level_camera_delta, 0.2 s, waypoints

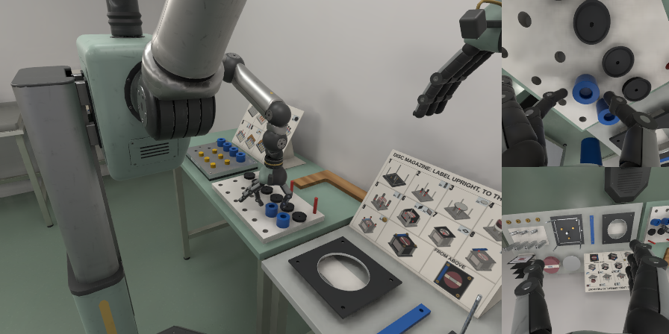R 313 123 399, 0 100 0, -50 0 87, 126, tips 0 -75 145, 23 74 147, 0 74 147, -23 74 147. L 75 577 879, -1 100 0, 97 1 -26, 56, tips 0 38 144, 23 -102 129, 0 -35 146, -23 -102 129. Base. Camera 622, 0 45 89, 100 -1 0

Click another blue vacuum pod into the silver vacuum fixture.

R500500500500500500500 L499509501500500500498t500500500i500500501m500502500r500501501 B500500500
